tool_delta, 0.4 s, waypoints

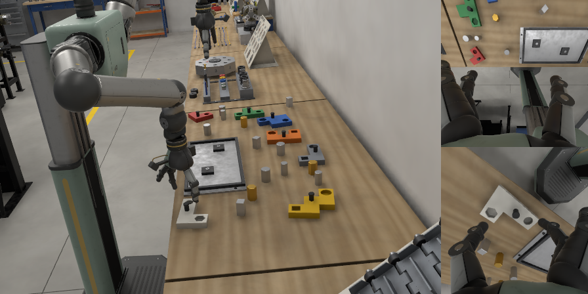R -175 676 1154, 0 100 0, -64 0 77, 89, tips 0 -57 145, 23 102 129, 0 50 146, -23 102 129. L -86 391 1739, 0 100 0, -5 0 -100, 126, tips 0 76 145, 23 -102 129, 0 -74 147, -23 -102 129. Base. Camera 772, -4 42 90, 100 9 0

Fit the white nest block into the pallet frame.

R498503523500500499471t500513500i500500500m500482500r500500500 L500500500500500500500t500500500i500500500r500500500 B500500500
